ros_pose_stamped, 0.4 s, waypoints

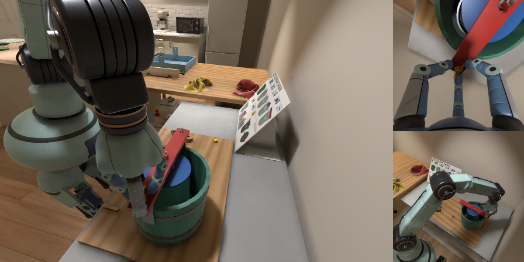R 395 -389 1018, 0 0 -100, 99 -16 0, 27, tips 0 -21 146, 19 11 146, -19 11 147. Base. Camera 496 -586 1295, -3 83 -56, 100 6 4
pose: {position: {x: 0.3947, y: -0.3895, z: 1.0176}, orientation: {x: 0.760, y: 0.649, z: -0.001, w: 0.001}}
gripper: {position: 0.0269}
thumb: {thumb_x: 0.0000, thumb_y: -0.0208, thumb_z: 0.1463}
index: {index_x: 0.0188, index_y: 0.0114, index_z: 0.1463}
middle: {middle_x: -0.0186, middle_y: 0.0108, middle_z: 0.1467}
base: {forward: 0.0000, left: 0.0000, turn_left: 0.000}

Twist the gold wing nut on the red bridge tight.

pose: {position: {x: 0.3963, y: -0.3901, z: 1.0176}, orientation: {x: 0.901, y: 0.434, z: 0.000, w: 0.002}}
gripper: {position: 0.0031}
thumb: {thumb_x: 0.0000, thumb_y: -0.0143, thumb_z: 0.1463}
index: {index_x: 0.0125, index_y: 0.0074, index_z: 0.1464}
middle: {middle_x: -0.0114, middle_y: 0.0067, middle_z: 0.1461}
base: {forward: -0.0002, left: -0.0002, turn_left: 0.000}
